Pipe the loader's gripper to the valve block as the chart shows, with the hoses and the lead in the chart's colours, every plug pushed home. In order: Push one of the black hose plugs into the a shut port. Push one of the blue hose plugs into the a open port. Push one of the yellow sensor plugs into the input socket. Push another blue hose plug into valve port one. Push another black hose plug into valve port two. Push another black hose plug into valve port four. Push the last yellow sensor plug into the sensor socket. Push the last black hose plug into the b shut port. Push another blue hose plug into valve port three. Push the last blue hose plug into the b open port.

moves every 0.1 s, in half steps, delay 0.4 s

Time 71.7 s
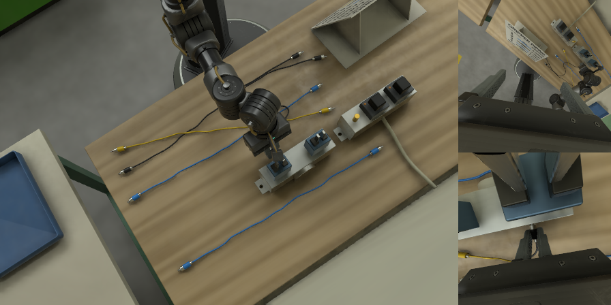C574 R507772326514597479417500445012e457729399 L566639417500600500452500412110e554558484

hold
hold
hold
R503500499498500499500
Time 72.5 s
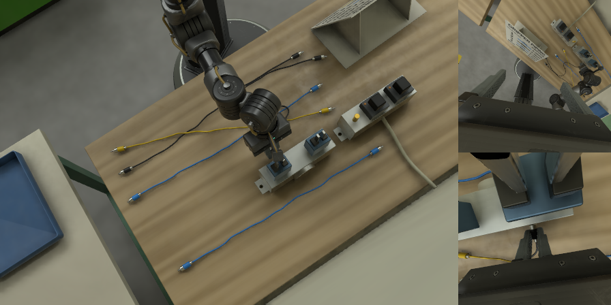C574 R507772326514597479417500445012e456729399 L566639417500600500452500412110e554558484

R506500492
R507500490
R510498489
hold
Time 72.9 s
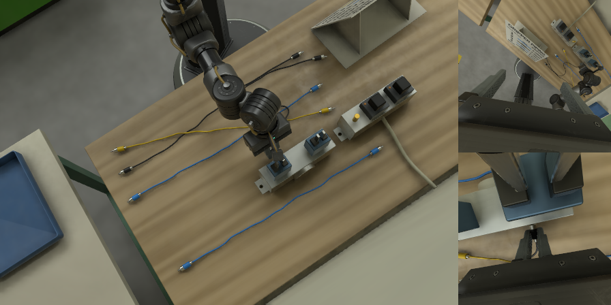C574 R507772326514597479416500445012e456729398 L566639417500600500452500412110e554558484

R510498489
hold
R508498493
R508498493
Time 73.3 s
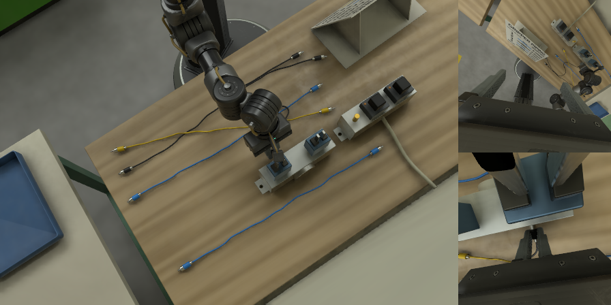C574 R507772326513597479416500445012e457729398 L566639418500600500452500412110e554558484

R509498491
R510498489
R511498488
hold
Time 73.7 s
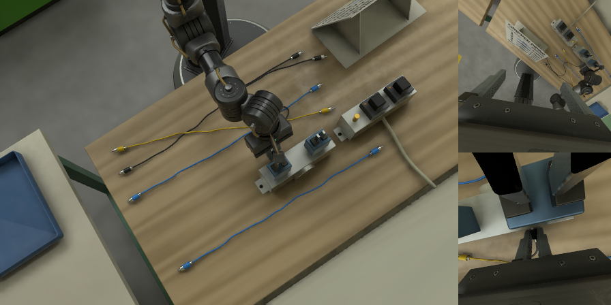C574 R508772325513597479416500445012e457729397 L566639417500600500452500412110e554558484

R512498486
R513498484
R513498482
hold
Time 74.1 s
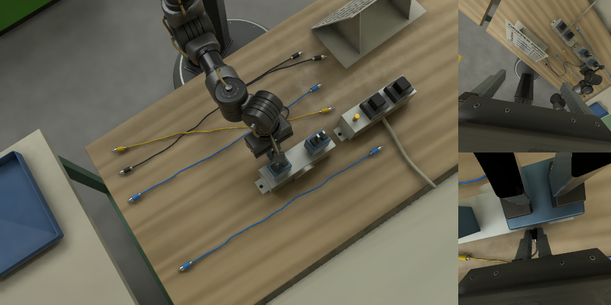C574 R508772325513597480416500445012e457729396 L566639418500600500452500412110e554558484

hold
hold
R510498485
R507500490
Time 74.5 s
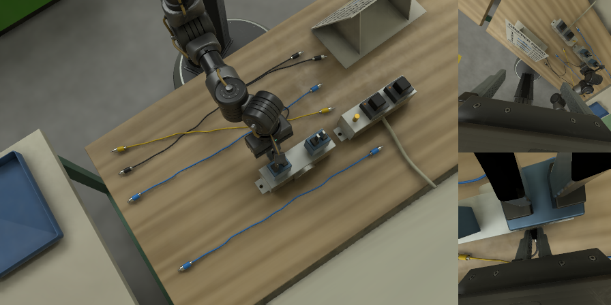C574 R508772325513597480417500445012e458729396 L566639418500600500452500412110e554558484

R504500493
R501500498
R500498500
R501498503
hold
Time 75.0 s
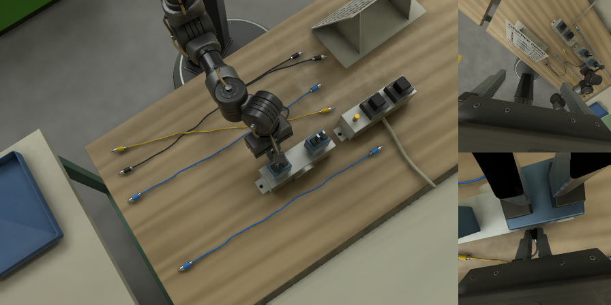C574 R508772325513597480417500445012e458729397 L566639418500600500452500412110e554558484

R500498504
hold
hold
hold
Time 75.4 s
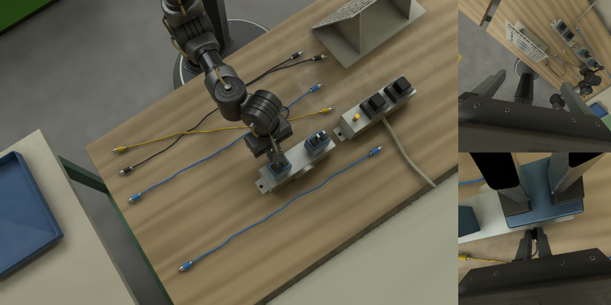C574 R508772325514597478416500445012e456729398 L567639417500600500452500412110e554558484

R499500502
R500500500500498500515
R500500500500498500514
hold
hold
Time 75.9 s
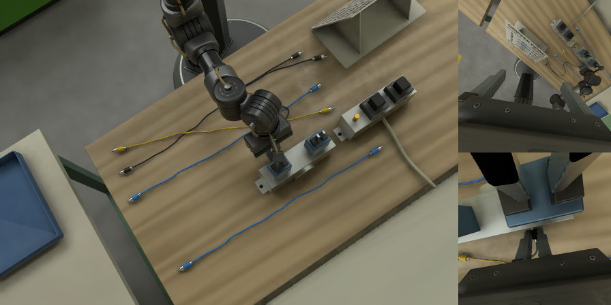C574 R508772325514597478416500445012e456729398 L567639417500600500452500412110e554558484

hold
hold
hold
hold
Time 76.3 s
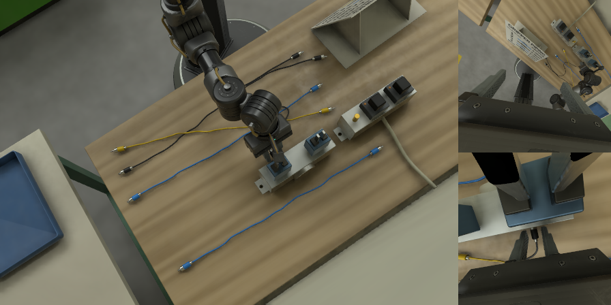C574 R508772325514597478417500444026e456729398 L566639417500600500452500412110e554558484

hold
R499492502
R496482504499500497505
R495470506
R495466506
R497476505499500502497
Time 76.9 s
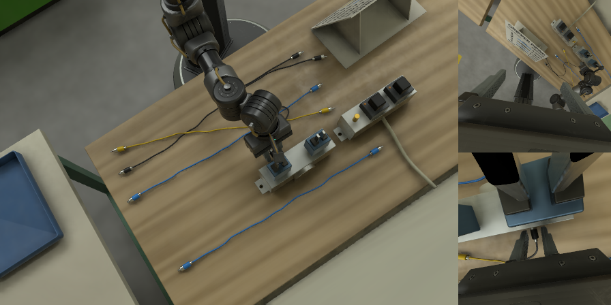C574 R508772325514597478417500444026e456729398 L566639417500600500452500412110e554558484

hold
hold
hold
hold
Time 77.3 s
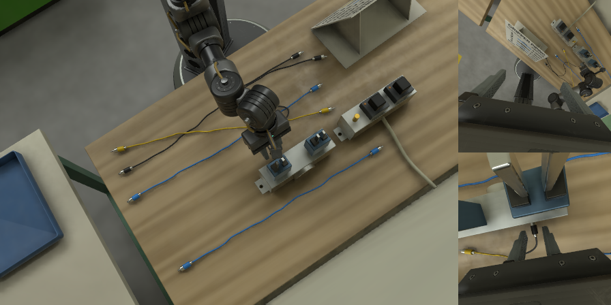C574 R507766326516596478417501444031e461729402 L566639417500600500452500412110e554558484

hold
hold
R487492500500506500505
R472486497500512500500
